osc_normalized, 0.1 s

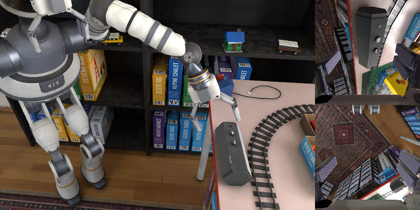R 281 15 349, 0 0 -100, 0 100 0, 120. L 623 311 122, 52 12 -85, 57 69 45, 109. Camera 930 -184 675, -58 48 -66, 63 77 0

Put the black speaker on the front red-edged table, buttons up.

[0.000, 0.000, 0.000, 0.000, 0.000, 0.000, -1.00, 0.029, -0.007, -0.023, 0.005, -0.017, -0.015, -0.77]
